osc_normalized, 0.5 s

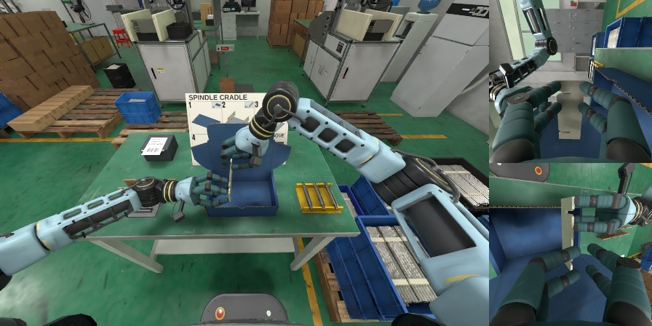R 458 26 200, 5 45 -89, -3 89 45, 10, tips 19 6 123, 19 32 131, -19 32 131, -19 6 120. L 396 58 150, 1 -100 0, 0 0 -100, 25, tips 19 20 130, 19 -21 131, -19 -21 131, -19 20 130. Base. Head 0 47. Camera 133 1 552, 68 0 -73, 0 -100 0

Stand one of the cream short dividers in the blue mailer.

[-0.004, -0.001, -0.181, -0.001, 0.002, -0.014, 0.82, 0.000, 0.000, 0.000, 0.000, 0.000, 0.000, 0.000, 0.000, 0.000, 0.000, 0.000, 0.000, 0.000, 0.000, 0.000, 0.000, 0.000, 0.000, 0.82, 0.000, 0.000, 0.000, 0.000, 0.000, 0.000, 0.000, 0.000, 0.000, 0.000, 0.000, 0.000, 0.000, 0.000, 0.000, 0.000, 0.000]
